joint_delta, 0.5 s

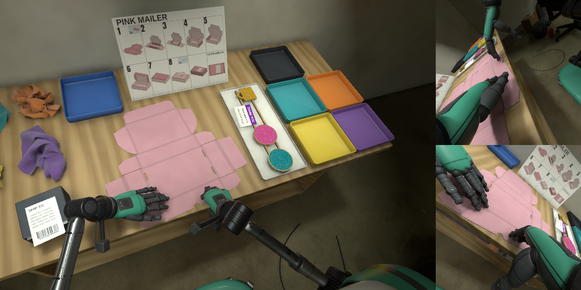R joints 8 17 -35 120 -3 -88 38, 399 -70 823, -9 -1 -100, 100 1 -9, 96, tips 15 -12 123, 21 106 124, 4 106 125, -12 107 122, -28 104 103. L joints 26 32 -27 87 74 -76 -66, 463 145 791, 1 -6 -100, -10 99 -6, 23, tips 55 -104 74, 25 -135 106, -1 -148 107, -16 -136 106, -40 -122 86. Torso joints 288. Base. Camera 182 103 1654, 45 -29 -84, -35 -93 13

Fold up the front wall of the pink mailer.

R501499502495506496498500t500500500i500500500m500499500r500501500l500500500 L502499497498496499504497t500500501i500503503m509503505r500498498l500500500
